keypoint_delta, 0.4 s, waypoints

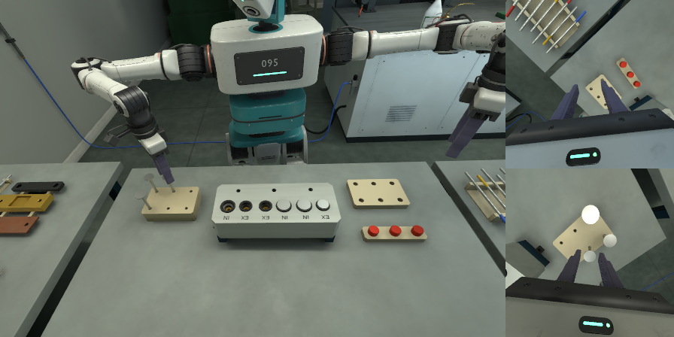R -312 536 525, 0 100 0, -64 0 77, 44. L 497 437 486, 0 100 0, -56 0 -83, 55. Base. Camera 664, -5 71 71, 100 7 0

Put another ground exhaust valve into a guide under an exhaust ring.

R500499501473501532529501465 L500501501503500503497500496
